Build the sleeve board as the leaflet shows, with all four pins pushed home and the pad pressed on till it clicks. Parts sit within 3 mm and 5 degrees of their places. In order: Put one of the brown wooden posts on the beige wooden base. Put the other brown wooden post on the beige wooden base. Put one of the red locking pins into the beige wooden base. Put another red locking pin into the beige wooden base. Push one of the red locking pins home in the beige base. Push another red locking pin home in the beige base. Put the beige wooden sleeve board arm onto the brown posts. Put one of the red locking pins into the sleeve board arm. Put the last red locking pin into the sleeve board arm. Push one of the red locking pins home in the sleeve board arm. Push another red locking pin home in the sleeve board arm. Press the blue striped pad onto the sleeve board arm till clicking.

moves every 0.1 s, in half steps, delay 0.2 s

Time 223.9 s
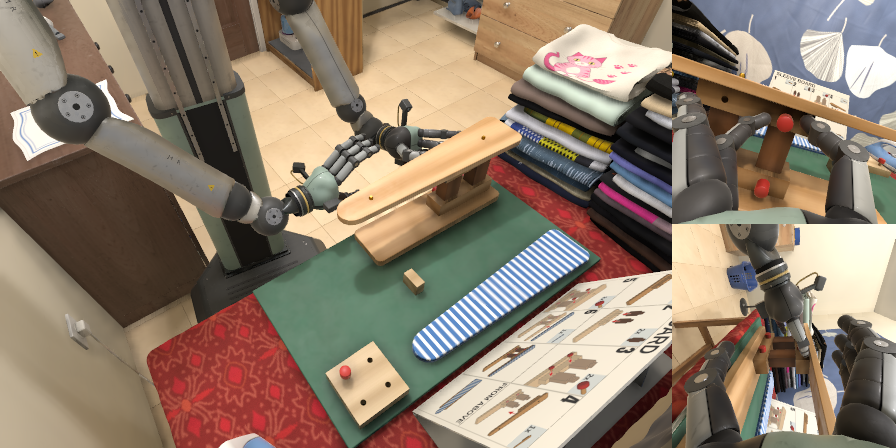C550 R505652416582505556504400503119t500431645i523567647m500567647r477567647e397582380 L545645418559471425419476446034t500529645i523405635m500477647r477406636e469587490

L493498507t500500501i500494494r500495496
L490498514i500496496
L487498516t500498500r500496497
L485498517t500497500i500498498r500496497
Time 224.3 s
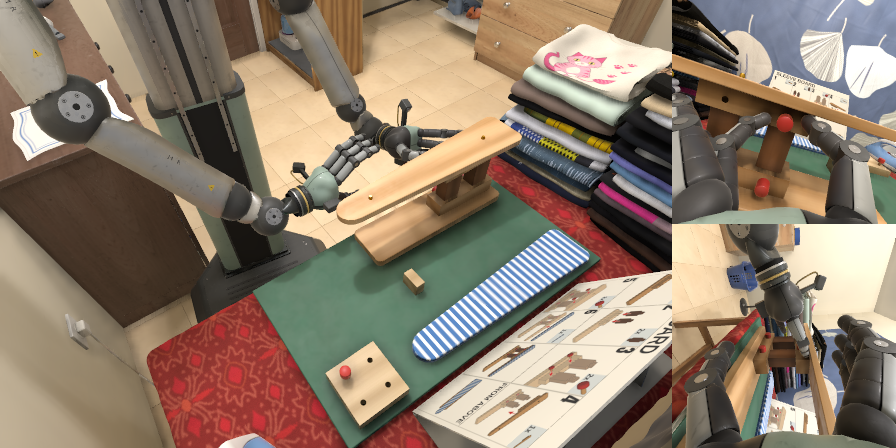C550 R505652416582505556504400503119t500431645i523567647m500567647r477567647e397582380 L544645419559471425419476446035t500530645i523399631m500477647r477404635e468587490

L487498516t500496500r500496496
L491498511
Lr500496496
Lr500496496
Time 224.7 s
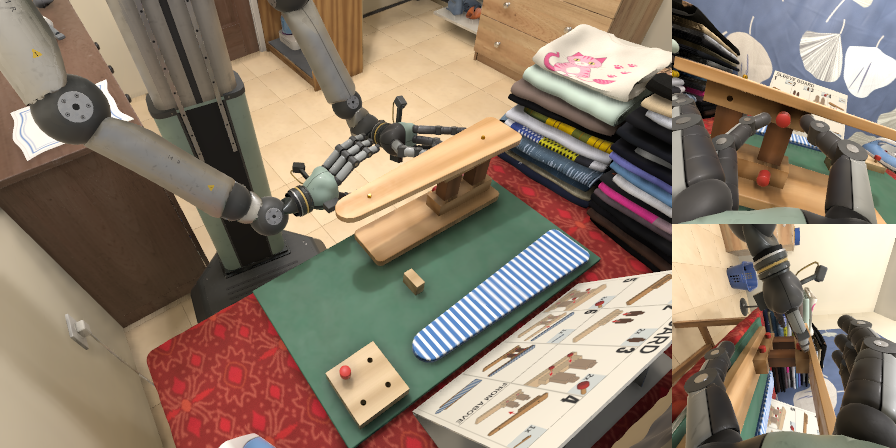C550 R505652416582505556504400503119t500431645i523567647m500567647r477567647e397582380 L542645422559471425419476446031t500526646i523401632m500477647r477401633e467586492

Lr500496496
hold
L497498502i500497498m500499500
L494496506t500501500m500498500
L491496511i500497497r500496496
L488498518
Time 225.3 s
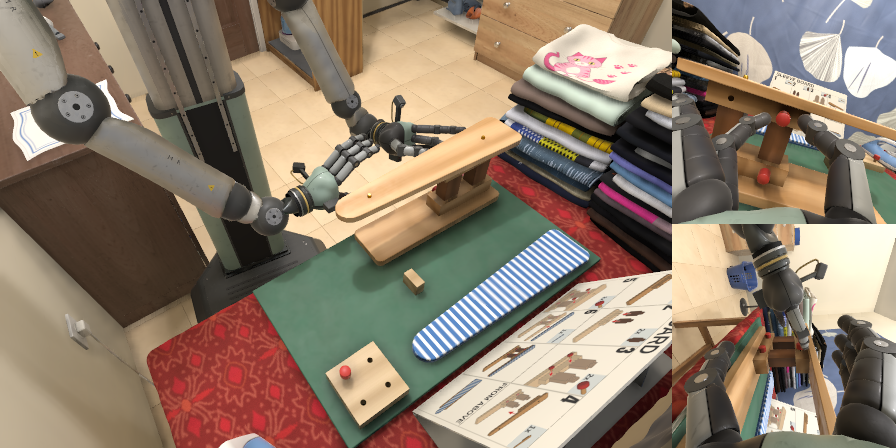C550 R505652416582505556504400503119t500431645i523567647m500567647r477567647e397582380 L542645422559471425419476446031t500525646i523400631m500477647r477402633e467586492

L486498522
L486494522504502502500
L487492520508502502500r500496496
L491492518511502502500
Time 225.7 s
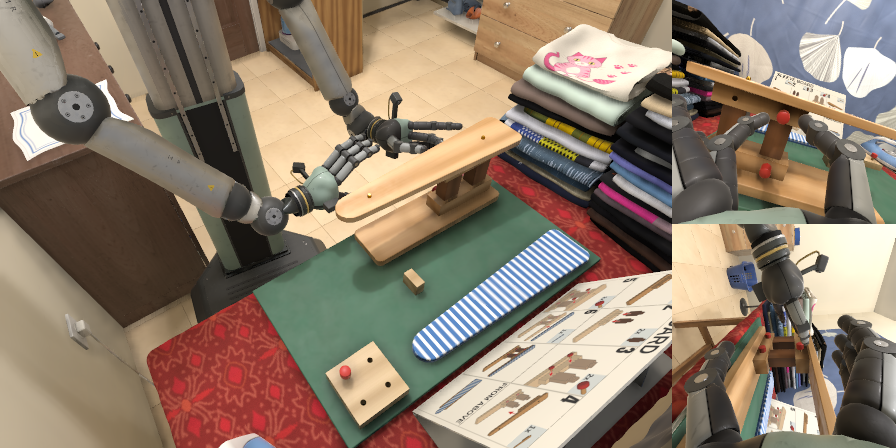C550 R505652416582505556504400503119t500431645i523567647m500567647r477567647e397582380 L539645426559471425419476446033t500526646i523398629m500475647r477402633e465584496

L493490512511504502500
L498480504513504501500
L500470500513504501500r500496496
L502460499512506499500
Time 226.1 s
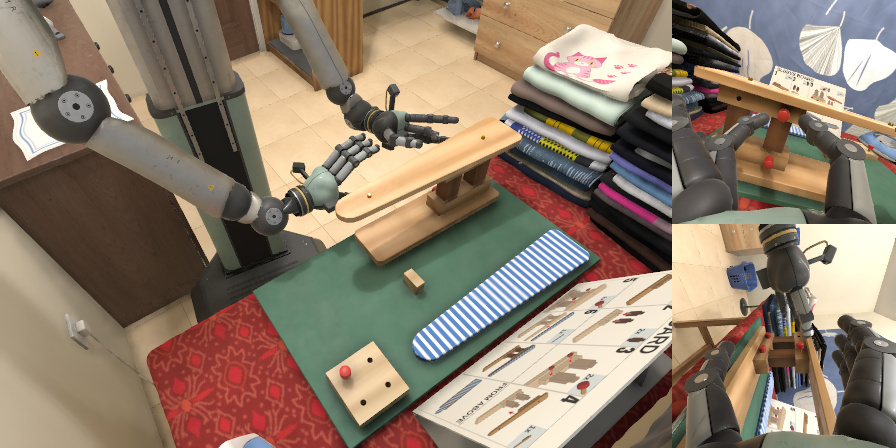C550 R505652416582505556504400503119t500431645i523567647m500567647r477567647e397582380 L538643429558479421419479446033t500526646i523397629m500475647r477402634e463579504

L503452501512506499500
L504446499511506498500
L505446497511506498500
L506450494512506499500r500496497
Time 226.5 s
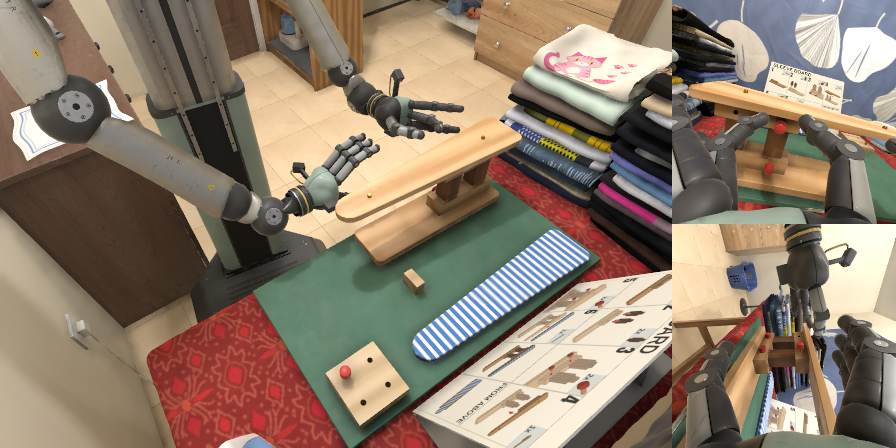C550 R505652416582505556504400503119t500431645i523567647m500567647r477567647e397582380 L539635428555487417417483447033t500526646i523397629m500475647r477403634e462572514

L506454491512504499500e512464540
L507462488514504500500
L506472484517504501500r500496496
L505478471516504502500
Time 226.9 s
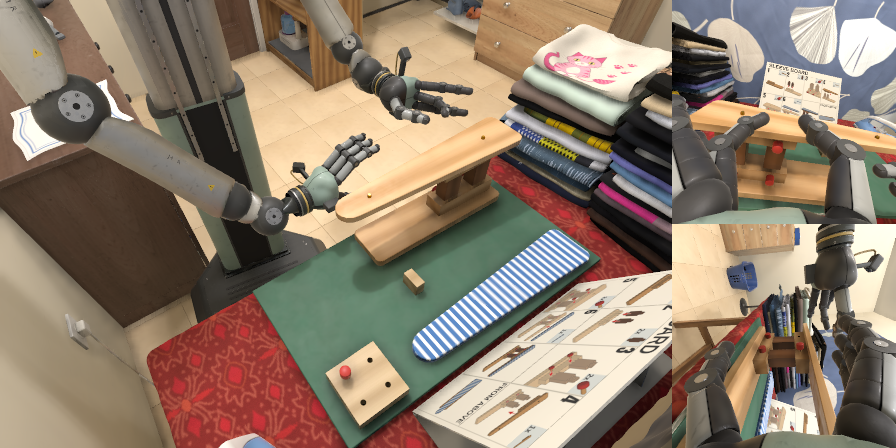C550 R505652416582505556504400503119t500431645i523567647m500567647r477567647e397582380 L541625426552494415415488449033t500526646i523397629m500475647r477401632e464565522

L505480456517504503500r500496497
L506482443517506503500r500497498
L504482433516506502500r500497497
L504484426516506502500
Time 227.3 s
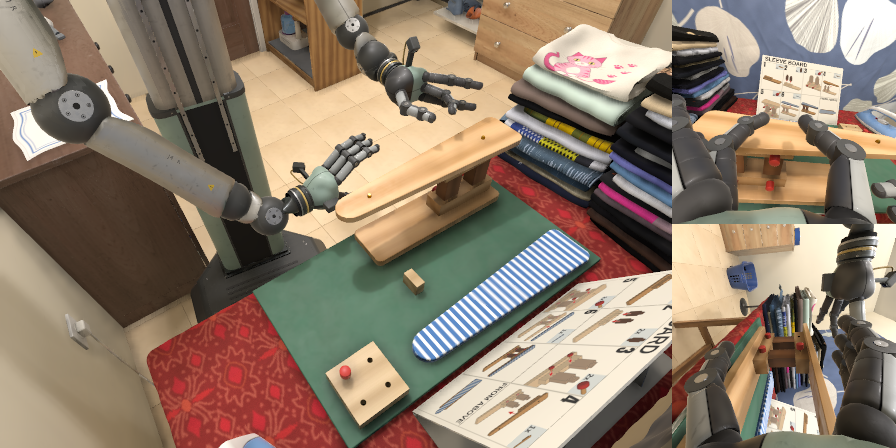C550 R505652416582505556504400503119t500431645i523567647m500567647r477567647e397582380 L543620419549506413413493451033t500526646i523397629m500475647r477399631e469563525

L503484421516506502500r500498498
L499486419516506502500
L495490420517506503500
L492494423518506505500
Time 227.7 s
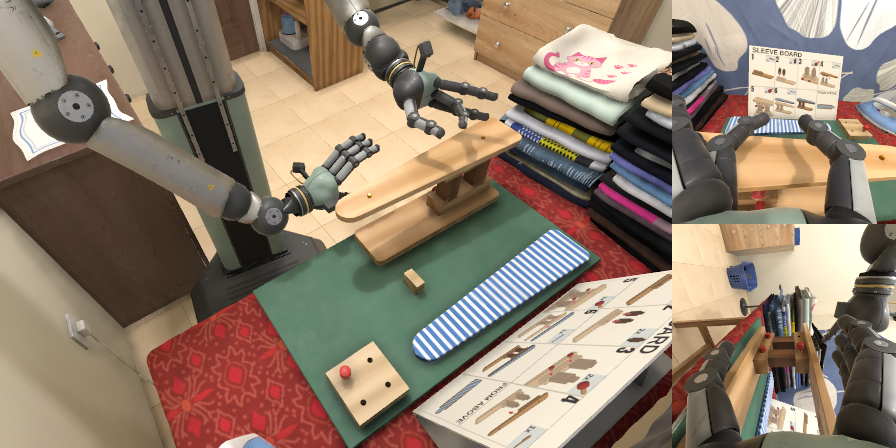C550 R505652416582505556504400503119t500431645i523567647m500567647r477567647e397582380 L544618402545517412411497454033t500526646i523397629m500475647r477400631e476567521

L489496428518506505500
L480500427518508502500
L473502422519508504500e537532454
L466508417519508507500
